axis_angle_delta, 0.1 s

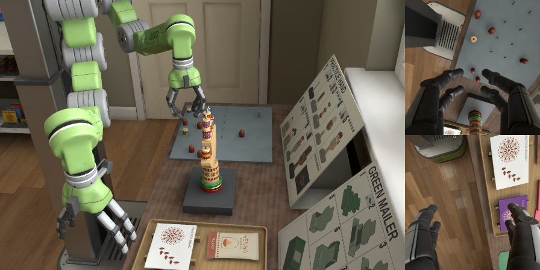R 200 -564 135, 0 1 -100, 98 -20 -1, 126, tips 18 -74 147, 18 74 147, -18 74 147, -18 -74 147. L 305 -41 141, 1 -1 -100, 94 34 0, 33, tips 19 24 146, 18 -24 147, -18 -24 147, -18 24 147. Base. Camera 533 -1164 771, -14 84 -53, 99 13 -5

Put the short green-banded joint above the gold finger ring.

right position: 0.0 0.0 0.0; rotation: -0.98 0.06 0.19 0.1; index: 0.0 0.0 0.0; middle: 0.0 0.0 0.0
left position: -1.4 3.8 -3.4; rotation: 0.17 0.06 0.98 3.3; gripper: 3.3; thumb: 0.0 0.0 0.0; index: 0.0 0.0 0.0; middle: 0.0 0.0 0.0; ring: 0.0 0.0 0.0
